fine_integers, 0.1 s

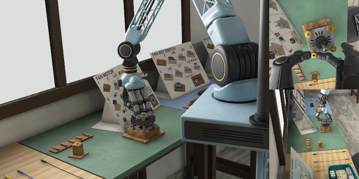R 566 -247 931, 0 0 -100, -84 55 0, 14, tips 0 -21 157, 30 96 176, 0 17 159, -30 95 177. Base. Camera -184 1257 1524, 42 -86 -29, -90 -42 -6
56624,-24652,93081,-14956,27607,22,1379,0,-2051,15720,3034,9597,17615,0,1658,15943,-3034,9453,17663,0,0,0

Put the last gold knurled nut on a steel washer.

56633,-24662,92766,-14960,27606,22,21,0,-1518,15469,3034,9560,17631,0,844,15578,-3034,9417,17680,4,-1,4
